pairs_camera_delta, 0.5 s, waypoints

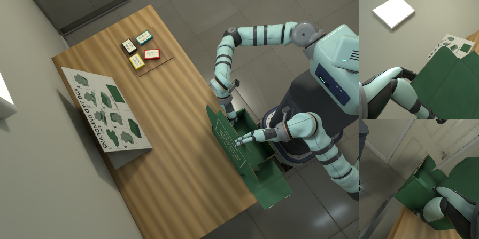R 225 -5 1351, 6 35 94, 35 87 -34, 3, tips 13 42 101, 24 55 104, 4 59 104. L 239 78 1053, -40 40 82, 89 -4 45, 81, tips 12 11 103, 18 -89 104, 3 -89 105. Base. Camera 2190, -9 -33 -94

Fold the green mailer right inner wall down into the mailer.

R: position x=+2 y=+4 z=+6 rotation rx=+0.5 ry=+0.1 rz=-0.4 grip=-3 thumb thumb_x=+1 thumb_y=+8 thumb_z=-3 index index_x=-7 index_y=-5 index_z=-1 middle middle_x=+0 middle_y=-2 middle_z=+0 | L: position x=-30 y=+30 z=-10 rotation rx=-0.1 ry=+0.1 rz=+0.0 grip=-9 thumb thumb_x=+0 thumb_y=-10 thumb_z=+2 index index_x=+0 index_y=-1 index_z=+0 middle middle_x=+0 middle_y=+10 middle_z=+0 | base forward=+0 left=+0 turn_left=+0.0
